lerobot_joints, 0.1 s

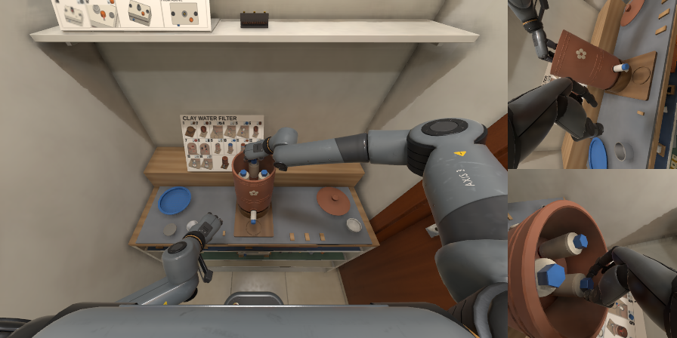R joints 79 45 -101 93 68 -12 -20, 643 4 333, 49 3 -87, -2 100 3, 9, tips 13 28 124, 25 61 124, 6 45 64, -13 42 57. L joints -17 54 -52 130 -34 -51 41, 365 165 252, 34 30 -89, -81 58 -12, 20, tips 17 -21 124, 26 -72 125, 6 -44 74, -13 -40 66. Torso joints 928. Base. Head 0 50. Camera 127 1 878, 64 0 -77, 0 -100 0
{"right_j1.pos": 79.3, "right_j2.pos": 45.4, "right_j3.pos": -101.1, "right_j4.pos": 92.9, "right_j5.pos": 68.4, "right_j6.pos": -12.3, "right_j7.pos": -20.3, "right_grip.pos": 9, "right_thumb_x.pos": 13.2, "right_thumb_y.pos": 27.6, "right_thumb_z.pos": 123.7, "right_index_x.pos": 24.8, "right_index_y.pos": 61.5, "right_index_z.pos": 123.9, "right_middle_x.pos": 5.6, "right_middle_y.pos": 44.8, "right_middle_z.pos": 64.1, "right_ring_x.pos": -13.5, "right_ring_y.pos": 42.0, "right_ring_z.pos": 57.1, "left_j1.pos": -16.6, "left_j2.pos": 54.4, "left_j3.pos": -52.3, "left_j4.pos": 129.9, "left_j5.pos": -34.4, "left_j6.pos": -51.5, "left_j7.pos": 40.8, "left_grip.pos": 21, "left_thumb_x.pos": 16.9, "left_thumb_y.pos": -21.1, "left_thumb_z.pos": 123.7, "left_index_x.pos": 25.8, "left_index_y.pos": -71.7, "left_index_z.pos": 125.5, "left_middle_x.pos": 5.6, "left_middle_y.pos": -43.8, "left_middle_z.pos": 74.4, "left_ring_x.pos": -13.1, "left_ring_y.pos": -40.3, "left_ring_z.pos": 66.3, "t1.pos": 927.9, "forward.pos": 0.0, "left.pos": 0.0, "turn_left.pos": 0.0, "pan.pos": 0.0, "tilt.pos": 50.0}

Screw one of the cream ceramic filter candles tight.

{"right_j1.pos": 68.6, "right_j2.pos": 45.2, "right_j3.pos": -89.7, "right_j4.pos": 94.4, "right_j5.pos": 44.9, "right_j6.pos": -22.9, "right_j7.pos": -1.3, "right_grip.pos": 0, "right_thumb_x.pos": 19.8, "right_thumb_y.pos": 42.7, "right_thumb_z.pos": 120.1, "right_index_x.pos": 24.1, "right_index_y.pos": 51.3, "right_index_z.pos": 120.4, "right_middle_x.pos": 5.6, "right_middle_y.pos": 44.8, "right_middle_z.pos": 64.1, "right_ring_x.pos": -13.4, "right_ring_y.pos": 42.6, "right_ring_z.pos": 56.4, "left_j1.pos": -16.9, "left_j2.pos": 54.8, "left_j3.pos": -52.1, "left_j4.pos": 130.4, "left_j5.pos": -34.4, "left_j6.pos": -51.6, "left_j7.pos": 40.8, "left_grip.pos": 21, "left_thumb_x.pos": 16.7, "left_thumb_y.pos": -20.5, "left_thumb_z.pos": 123.7, "left_index_x.pos": 26.2, "left_index_y.pos": -72.4, "left_index_z.pos": 125.5, "left_middle_x.pos": 5.6, "left_middle_y.pos": -43.9, "left_middle_z.pos": 74.4, "left_ring_x.pos": -13.4, "left_ring_y.pos": -41.0, "left_ring_z.pos": 65.6, "t1.pos": 925.8, "forward.pos": 0.0, "left.pos": 0.0, "turn_left.pos": 0.0, "pan.pos": 0.2, "tilt.pos": 50.0}
